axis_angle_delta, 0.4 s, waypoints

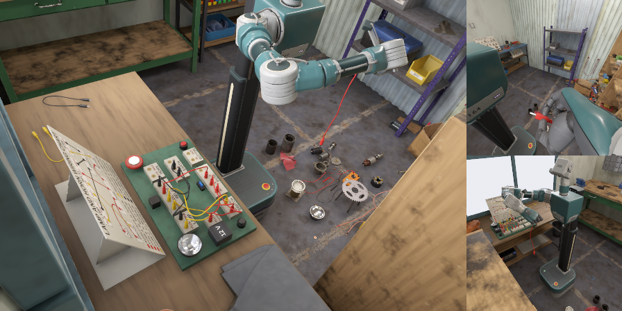R 325 52 1189, -55 -15 -82, -26 97 0, 0, tips 19 35 106, 20 56 108, 7 45 63, -10 43 56, -22 42 50. Base. Camera 867 -892 1791, -49 46 -74, 56 81 14

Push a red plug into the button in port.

position: -2.2 -7.6 1.9; rotation: -0.12 0.93 0.35 2.1; gripper: 0.0; thumb: 0.1 0.8 -0.4; index: 0.0 -0.7 -0.4; middle: 0.0 0.0 0.0; ring: 0.0 0.0 0.0; little: 0.0 0.0 0.0
base: 0.0 0.0 0.0
